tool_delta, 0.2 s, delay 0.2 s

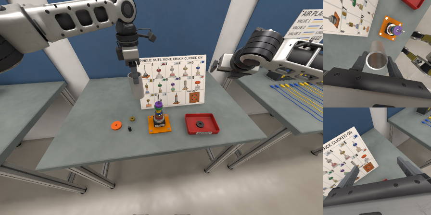R 278 223 427, 23 65 73, 95 0 -30, 110. L -109 232 401, 0 100 1, 27 1 -96, 55. Base. Head 0 46. Camera 508, 0 72 69, 100 0 0

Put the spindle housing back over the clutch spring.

R500500500500500500501 L557549443500500485488 E500500
